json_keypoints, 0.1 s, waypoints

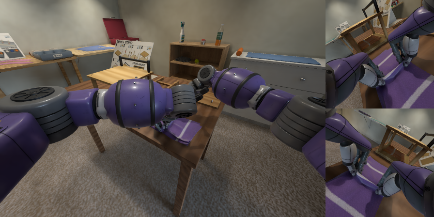R 670 -56 20, -14 11 -98, 40 92 5, 0, tips 13 38 125, 17 51 126, 4 52 125, -12 47 122. L 598 -6 21, 15 -9 -98, -73 -69 -4, 0, tips 16 -38 126, 24 -51 126, 4 -51 126, -12 -47 122. Base. Head 0 35. Camera 230 0 363, 82 0 -57, 0 -100 0
{"right": {"points": [686.1, -69.0, 138.4, 665.7, -65.0, 19.8, 673.7, -46.6, 20.8], "thumb": [12.6, 37.5, 125.1], "index": [16.7, 51.4, 125.6], "middle": [4.3, 51.8, 125.4], "ring": [-12.3, 47.3, 122.0]}, "left": {"points": [579.9, 4.9, 139.4, 590.3, -13.2, 20.8, 604.8, 0.6, 21.7], "thumb": [16.4, -37.6, 125.7], "index": [24.0, -50.9, 125.8], "middle": [3.8, -51.0, 125.6], "ring": [-12.3, -46.9, 122.0]}, "base": [0.0, 0.0, 0.000], "head": [0.000, 0.611]}

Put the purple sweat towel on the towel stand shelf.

{"right": {"points": [687.1, -70.2, 155.6, 666.7, -66.3, 37.0, 674.9, -47.5, 38.0], "thumb": [17.1, 60.9, 116.4], "index": [19.2, 36.6, 119.9], "middle": [4.7, 45.4, 122.3], "ring": [-12.3, 47.2, 122.0]}, "left": {"points": [578.9, 5.1, 157.0, 589.3, -12.9, 38.4, 603.8, 0.8, 39.3], "thumb": [17.3, -63.1, 115.7], "index": [20.1, -37.8, 120.7], "middle": [4.4, -44.9, 122.5], "ring": [-12.3, -46.8, 122.0]}, "base": [-0.3, 0.4, 0.000], "head": [0.002, 0.612]}
